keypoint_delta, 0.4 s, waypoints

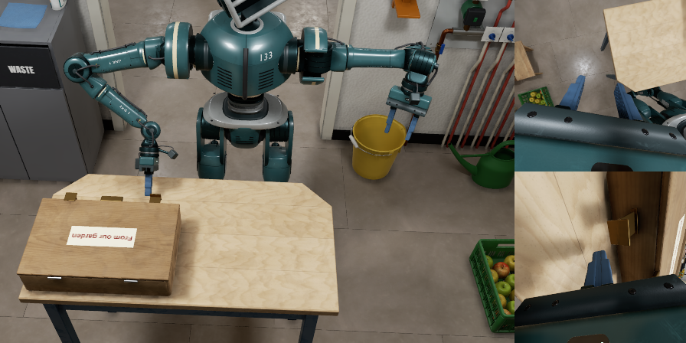R -319 1544 1244, -2 70 -72, -1 -72 -70, 0. L 436 1165 1175, -17 93 -34, -90 0 45, 50. Base. Camera 1586, 2 75 66, 100 -3 0

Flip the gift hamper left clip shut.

R532505491499503503499496496 L500500500 B500500500
